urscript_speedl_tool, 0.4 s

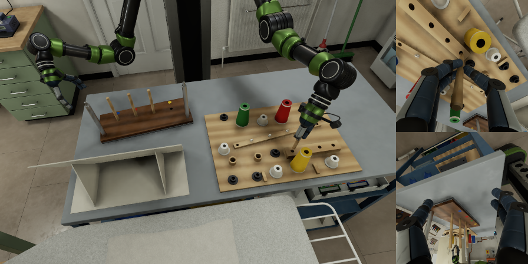R -569 718 757, 41 91 -6, 12 0 99, 110, tips 0 -65 146, 12 62 147, -12 63 147. L 335 676 485, 0 100 0, -68 0 -73, 0, tips 0 10 145, 12 -7 147, -12 -7 147. Base. Camera 813, -3 80 60, 100 4 0

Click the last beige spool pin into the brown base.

speedl(in_tool([0.000, 0.000, 0.000, 0.00, 0.00, 0.00]), a=5) # right
rq_move(32) # right
set_thumb([0.000, 0.000, 0.000]) # right
set_index([0.000, 0.000, 0.000]) # right
set_middle([0.000, 0.000, 0.000]) # right
speedl(in_tool([-0.104, -0.006, -0.119, -0.01, -0.01, 0.09]), a=5) # left
rq_move(255) # left
set_thumb([0.000, 0.000, 0.000]) # left
set_index([0.000, 0.000, 0.000]) # left
set_middle([0.000, 0.000, 0.000]) # left
set_base([0.000, 0.000, 0.000])
